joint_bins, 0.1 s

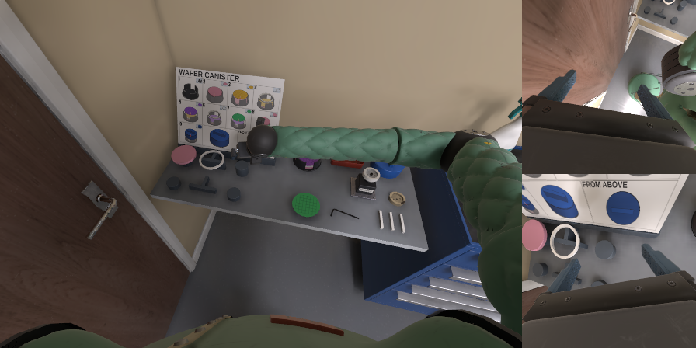R joints 64 34 -89 116 -146 73 -99, 703 21 977, 51 20 -83, 16 -98 -14, 110. L joints 150 -6 31 141 33 90 -162, -9 453 1543, 47 19 -86, 0 -98 -22, 110. Torso joints 841. Base. Head -2 52. Camera 135 -4 1593, 62 -2 -79, -3 -100 0

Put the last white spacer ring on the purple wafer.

130 118 128 119 134 130 125 255 128 128 128 128 128 128 128 255 128 128 128 128 128 128
